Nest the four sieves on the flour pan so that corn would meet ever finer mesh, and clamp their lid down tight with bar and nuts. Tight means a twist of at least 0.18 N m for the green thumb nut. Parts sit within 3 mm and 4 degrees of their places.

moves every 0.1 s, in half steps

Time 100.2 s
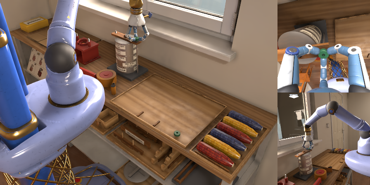C536 R496655582500600504504504400022t500480631i517508631m484509631e433568536

R498498501498616501500
R500498500498608501500
R500498500500566500500
R500498500500522500500t500509495i486493490m512489491
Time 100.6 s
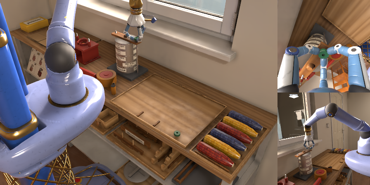C536 R496655582502600503436503423022t500480631i517509631m484509631e430572539

Rt500508496i488494492m510490493
Rt500505497i491496494m507492495
Rt500504498i493497496m505494496
R500498500500496500500t500502499i497499499m502498499
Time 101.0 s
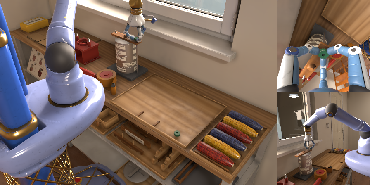C536 R496655582502600503435503424022t500480631i517509631m483508631e430572539

R499498498500490500500t500500499i500499500m500501500
R497500499499480498500t500499500i501500500m500501500
R497500499499470498500t500499499i501501499m499502499
R497500499500454500500t500498499i502501499m498502499
